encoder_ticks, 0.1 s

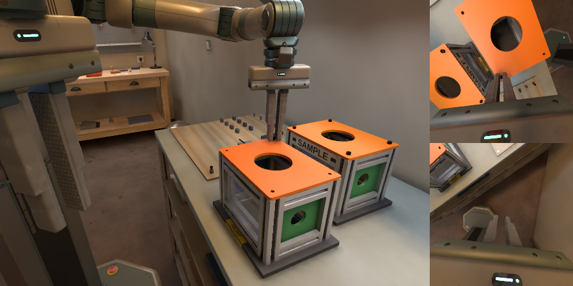R joints 75 57 -69 130 -91 102 -109, 466 -281 273, 0 0 -100, 0 -100 0, 20. L joints 78 34 -84 98 -100 90 -7, 624 167 185, 0 0 -100, -94 -35 0, 9. Torso joints 865. Base. Camera 671 -416 422, -30 86 -41, 95 32 -3
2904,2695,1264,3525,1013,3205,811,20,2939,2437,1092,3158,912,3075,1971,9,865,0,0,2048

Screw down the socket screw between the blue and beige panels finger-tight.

2904,2695,1264,3525,1013,3205,811,20,2953,2437,1073,3157,921,3065,1589,0,865,0,0,2048
